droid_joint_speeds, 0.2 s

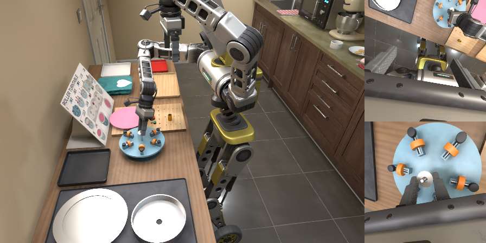R joints 95 24 -105 110 -106 59 -100, 427 9 104, 26 28 -92, 23 -95 -22, 30. L joints 167 24 -122 76 -27 115 -134, 307 152 548, 0 0 -100, 0 -100 0, 110. Torso joints 446. Base. Camera 506 1025 921, -21 -77 -60, -96 26 0

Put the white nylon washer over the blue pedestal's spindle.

[-0.04, -0.01, -0.03, -0.01, -0.06, -0.03, 0.02, 0.75, 0.00, 0.00, 0.00, 0.00, 0.00, 0.00, 0.00, 0.00, 0.000, 0.000, 0.000, 0.00]
